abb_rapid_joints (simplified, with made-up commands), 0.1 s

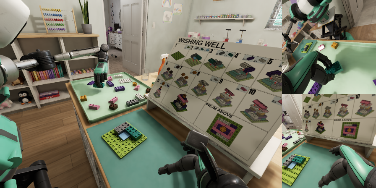R joints 91 108 -83 125 -51 32 -172, 463 -292 64, 0 70 -72, 100 0 0, 96, tips 15 -12 123, 21 106 124, 4 106 125, -13 107 122, -28 104 102. L joints 100 48 -73 61 113 -115 -116, 559 319 51, 0 0 -100, 73 69 0, 20, tips 15 -26 125, 24 -60 126, 6 -61 126, -10 -43 56, -22 -41 51. Torso joints 105. Camera 222 -382 393, 63 62 -48, 72 -70 4
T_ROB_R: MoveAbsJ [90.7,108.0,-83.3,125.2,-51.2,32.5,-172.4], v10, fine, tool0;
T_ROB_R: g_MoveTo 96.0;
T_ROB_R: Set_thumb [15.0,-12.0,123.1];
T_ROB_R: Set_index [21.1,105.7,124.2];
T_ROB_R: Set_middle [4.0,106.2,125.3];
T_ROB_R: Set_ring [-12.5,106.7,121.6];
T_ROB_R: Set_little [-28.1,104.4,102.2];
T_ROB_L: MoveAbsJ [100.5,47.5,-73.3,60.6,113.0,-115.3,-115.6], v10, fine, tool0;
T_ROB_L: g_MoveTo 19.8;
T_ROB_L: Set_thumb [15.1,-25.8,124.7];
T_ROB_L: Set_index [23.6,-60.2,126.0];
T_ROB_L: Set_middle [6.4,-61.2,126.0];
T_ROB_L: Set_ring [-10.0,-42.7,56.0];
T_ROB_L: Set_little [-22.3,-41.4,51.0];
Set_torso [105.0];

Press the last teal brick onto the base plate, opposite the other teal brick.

T_ROB_R: MoveAbsJ [90.6,107.7,-83.8,125.0,-51.2,32.2,-172.7], v20, fine, tool0;
T_ROB_L: MoveAbsJ [101.0,47.8,-74.3,66.2,114.9,-115.1,-113.8], v300, fine, tool0;
T_ROB_L: g_MoveTo 4.6;
T_ROB_L: Set_thumb [17.1,-52.4,116.7];
T_ROB_L: Set_index [21.7,-47.0,121.7];
T_ROB_L: Set_middle [5.9,-48.8,120.6];
T_ROB_L: Set_ring [-10.0,-42.9,56.0];
T_ROB_L: Set_little [-21.7,-40.6,51.6];
Set_torso [106.9];
